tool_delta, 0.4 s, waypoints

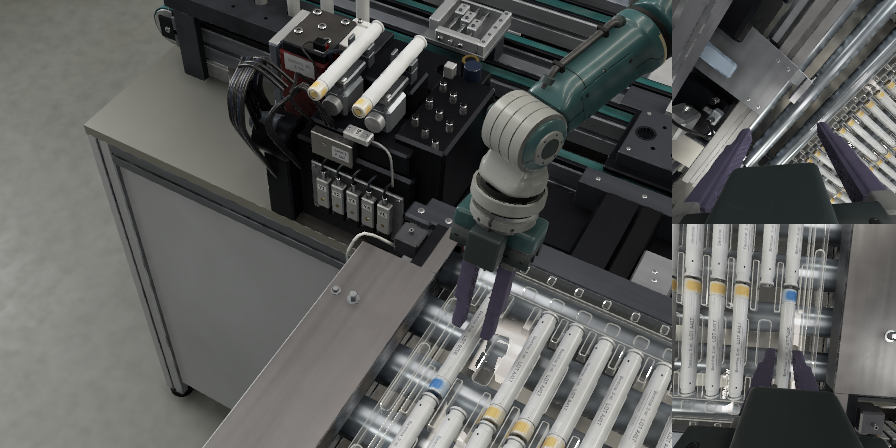R 120 788 553, -13 97 -20, -85 0 53, 21. L 201 626 32, 0 100 0, -23 0 97, 80. Camera 793, -2 75 66, 100 3 0

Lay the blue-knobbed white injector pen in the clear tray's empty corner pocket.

R519500425500500500549 L500500500
